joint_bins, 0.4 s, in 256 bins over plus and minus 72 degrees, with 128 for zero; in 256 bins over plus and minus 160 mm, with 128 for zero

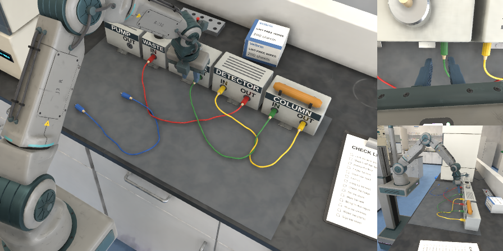R joints -11 41 -21 94 29 36 -32, 661 -36 892, 24 2 -97, 10 -99 0, 28. Torso joints 505. Base. Camera -118 -475 1804, 53 30 -79, 52 -85 3

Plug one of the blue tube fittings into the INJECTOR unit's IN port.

140 117 152 143 121 125 79 64 128 128 128 128
